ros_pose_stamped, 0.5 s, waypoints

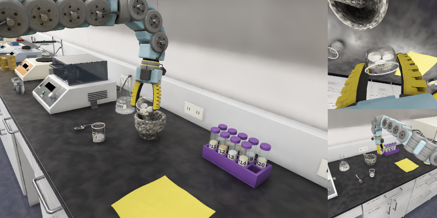R 373 -535 1027, -17 18 -97, -67 -74 -2, 60. Base. Camera -349 -241 1339, 82 -42 -38, -44 -90 5
pose: {position: {x: 0.3734, y: -0.5351, z: 1.0267}, orientation: {x: -0.926, y: 0.356, z: 0.112, w: 0.056}}
gripper: {position: 0.0598}
base: {forward: 0.0000, left: 0.0000, turn_left: 0.000}

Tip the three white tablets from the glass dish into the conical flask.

pose: {position: {x: 0.4974, y: -0.5690, z: 1.0810}, orientation: {x: -0.878, y: 0.468, z: -0.098, w: 0.021}}
gripper: {position: 0.0539}
base: {forward: -0.0001, left: 0.0000, turn_left: 0.000}
